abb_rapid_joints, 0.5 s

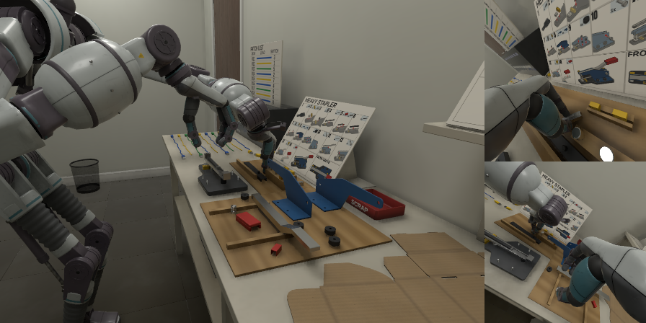R joints 28 61 5 133 58 -82 24, 558 -359 204, 0 0 -100, 98 22 0, 41, tips 21 27 153, 30 88 154, 5 89 154. L joints 98 4 -95 71 47 -107 132, 780 -85 28, 2 4 -100, -43 -90 -4, 1, tips 21 -40 153, 25 -68 156, 8 -54 83. Torso joints 467. Camera 534 -1143 385, 14 95 -30, 99 -14 0
T_ROB_R: MoveAbsJ [28.2,61.1,4.7,132.9,57.7,-81.6,23.8], vmax, fine, tool0;
T_ROB_R: g_MoveTo 40.6;
T_ROB_R: Set_thumb [20.8,27.5,152.7];
T_ROB_R: Set_index [30.0,88.4,154.3];
T_ROB_R: Set_middle [5.5,88.6,154.1];
T_ROB_L: MoveAbsJ [97.9,3.6,-94.6,71.3,47.3,-106.9,132.3], vmax, fine, tool0;
T_ROB_L: g_MoveTo 0.6;
T_ROB_L: Set_thumb [20.8,-39.9,153.4];
T_ROB_L: Set_index [25.2,-67.9,155.5];
T_ROB_L: Set_middle [8.5,-53.9,83.4];
Set_torso [467.2];

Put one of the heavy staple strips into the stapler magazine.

T_ROB_R: MoveAbsJ [28.1,61.1,4.8,133.0,57.7,-81.6,23.8], vmax, fine, tool0;
T_ROB_R: g_MoveTo 40.5;
T_ROB_R: Set_thumb [21.0,27.5,152.7];
T_ROB_R: Set_index [30.0,89.2,154.6];
T_ROB_R: Set_middle [5.5,88.5,154.1];
T_ROB_L: MoveAbsJ [98.6,3.9,-94.0,72.3,47.5,-108.4,132.1], vmax, fine, tool0;
T_ROB_L: g_MoveTo 0.0;
T_ROB_L: Set_thumb [22.0,-52.4,150.5];
T_ROB_L: Set_index [26.6,-57.2,151.2];
T_ROB_L: Set_middle [8.5,-54.9,79.6];
